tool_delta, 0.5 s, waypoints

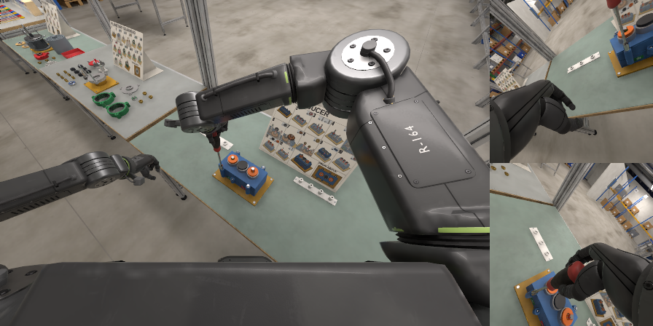R -99 403 374, 0 100 0, 18 0 98, 29, tips 12 18 105, 20 60 105, 6 59 106, -8 34 48, -18 34 43. L -321 508 296, 0 100 0, -17 0 -99, 10, tips 13 -24 105, 13 -56 106, 5 -37 62, -9 -34 55, -18 -33 50. Base. Head 0 56. Camera 1550, 0 83 56, 100 0 0

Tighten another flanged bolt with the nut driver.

R500500501500500396509t500495500i500505500m500505500r500500503l501499503 L501500500500500500499t500500500i500500500m500501499r500500500l500500500 B500500500 E499500
